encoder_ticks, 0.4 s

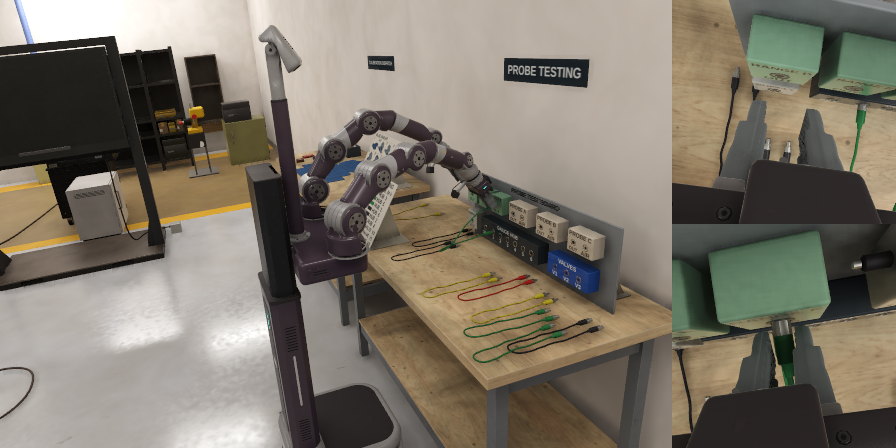R joints -20 50 18 45 -18 36 31, 696 -5 209, 54 0 -84, 0 -100 0, 18. L joints -3 33 14 71 -2 29 4, 666 160 278, 55 -1 -84, -1 -100 0, 28. Torso joints 741. Base. Camera -339 -1550 867, 25 90 -35, 95 -30 -10
1824,2612,2257,2564,1845,2463,2405,18,2012,2424,2204,2851,2022,2383,2094,28,741,0,0,2048

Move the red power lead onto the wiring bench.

1823,2606,2259,2569,1845,2463,2406,28,2012,2423,2204,2853,2022,2383,2094,28,741,0,0,2048
